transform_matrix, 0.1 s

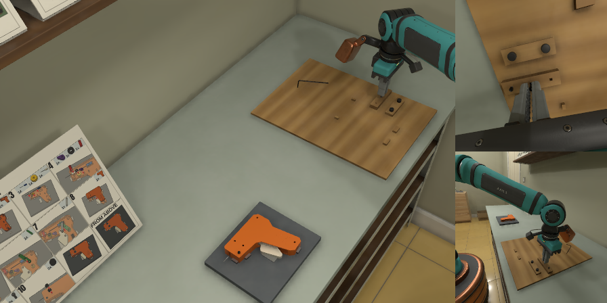R 728 -271 46, 0 0 -100, -34 94 0, 5. Camera -65 717 1060, 60 -34 -73, -53 -85 -4
matrix: -0.939 -0.343 -0.002 0.728 -0.343 0.939 0.002 -0.271 0.002 0.002 -1.000 0.046; gripper: 0.005

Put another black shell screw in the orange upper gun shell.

matrix: -0.939 -0.343 -0.002 0.728 -0.343 0.939 0.001 -0.271 0.001 0.001 -1.000 0.057; gripper: 0.000
